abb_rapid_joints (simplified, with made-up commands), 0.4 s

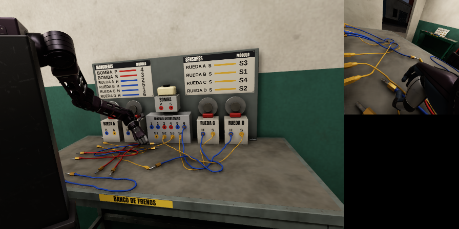R joints 54 5 108 58 -114 -64 145, 288 -498 36, -6 -43 -90, -99 12 0, 13, tips 14 22 90, 14 57 92, 6 36 62, -9 34 56, -18 32 50. Torso joints 884. Base. Camera -688 -199 423, 88 -41 -22, -44 -90 -7
MoveAbsJ [54.4,4.6,108.4,57.9,-114.2,-64.2,144.7], v10, fine, tool0;
g_MoveTo 12.7;
Set_thumb [14.1,21.6,90.2];
Set_index [14.2,57.3,91.7];
Set_middle [5.5,36.4,61.9];
Set_ring [-8.7,33.6,55.6];
Set_little [-18.0,32.4,49.8];
Set_torso [884.1];
Set_base [0.0,0.0,0.0];

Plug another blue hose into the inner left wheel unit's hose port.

MoveAbsJ [52.3,8.8,108.3,48.7,-114.9,-68.9,150.2], v100, fine, tool0;
g_MoveTo 12.9;
Set_thumb [14.1,21.5,90.2];
Set_index [14.1,58.0,91.4];
Set_middle [5.5,36.4,62.0];
Set_ring [-8.8,34.0,55.3];
Set_little [-17.8,32.5,49.6];
